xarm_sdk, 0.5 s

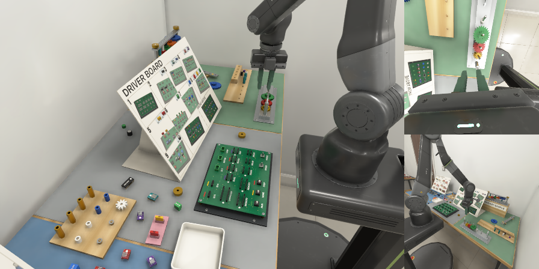R 307 -265 934, 0 0 -100, -98 -19 0, 22. Camera 305 601 1372, 20 -76 -62, -97 -26 1
arm.set_servo_cartesian([306.7, -265.2, 934.1, 179.9, -0.1, -79.3])
arm.set_gripper_position(166)

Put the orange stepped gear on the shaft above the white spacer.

arm.set_servo_cartesian([329.8, -114.2, 933.5, 180.1, 0.0, -61.1])
